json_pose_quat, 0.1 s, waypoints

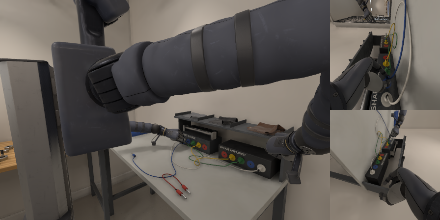R 602 -319 170, 79 0 -62, 0 100 0, 12, tips 14 28 124, 15 66 125, 7 43 74, -10 40 66, -22 39 60. L 614 278 46, 81 -14 -57, -5 95 -31, 1, tips 15 -35 124, 16 -58 126, 7 -45 62, -10 -43 56, -22 -42 50. Base. Camera -24 -542 432, 51 85 -15, 86 -52 -2
{"right": {"position": [0.602, -0.319, 0.170], "rotation": [0.439, 0.002, 0.899, 0.000], "gripper": 0.012, "thumb": [0.014, 0.028, 0.124], "index": [0.015, 0.066, 0.125], "middle": [0.007, 0.043, 0.074], "ring": [-0.010, 0.040, 0.066], "little": [-0.022, 0.039, 0.060]}, "left": {"position": [0.614, 0.278, 0.046], "rotation": [0.445, -0.094, 0.882, -0.126], "gripper": 0.001, "thumb": [0.015, -0.035, 0.124], "index": [0.016, -0.058, 0.126], "middle": [0.007, -0.045, 0.062], "ring": [-0.010, -0.043, 0.056], "little": [-0.022, -0.042, 0.050]}, "base": [0.000, 0.000, 0.000]}

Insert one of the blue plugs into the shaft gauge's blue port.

{"right": {"position": [0.602, -0.318, 0.170], "middle": [0.007, 0.044, 0.074], "ring": [-0.010, 0.041, 0.065], "little": [-0.021, 0.039, 0.060]}, "left": {"position": [0.618, 0.279, 0.046], "rotation": [0.443, -0.098, 0.883, -0.125], "gripper": 0.000, "thumb": [0.017, -0.052, 0.118], "index": [0.018, -0.042, 0.120], "middle": [0.007, -0.045, 0.063], "ring": [-0.010, -0.043, 0.055], "little": [-0.021, -0.041, 0.051]}, "base": [0.000, 0.000, 0.001]}
